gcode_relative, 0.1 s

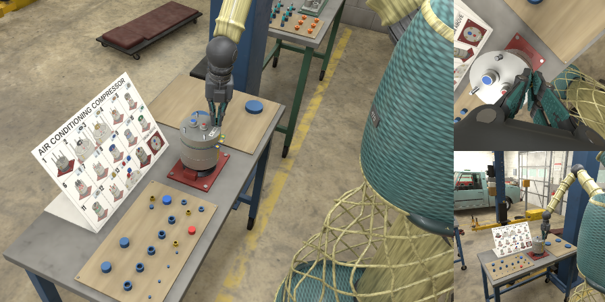R 581 -220 193, 1 0 -100, -100 -7 -1, 6. Camera 567 762 991, -2 -72 -69, -100 -4 7

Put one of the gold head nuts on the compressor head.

G91 G1 X0.0 Y0.0 Z0.0 A0.0 B0.0 C10.5 S17.2
